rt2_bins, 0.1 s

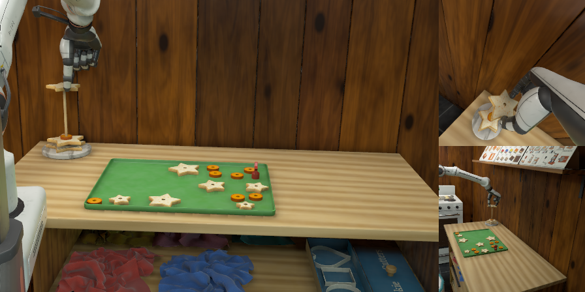R 851 -110 222, 1 14 -99, 100 -5 0, 38, tips 21 22 176, 22 98 178, 9 64 89, -15 60 80, -31 59 72. Base. Camera -947 -254 573, 94 -17 -29, -17 -99 3

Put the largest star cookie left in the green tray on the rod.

0 128 128 123 128 128 128 212 128 128 128 128 128 128 128 128 128 128 128 128 128 128 128 128 128 128
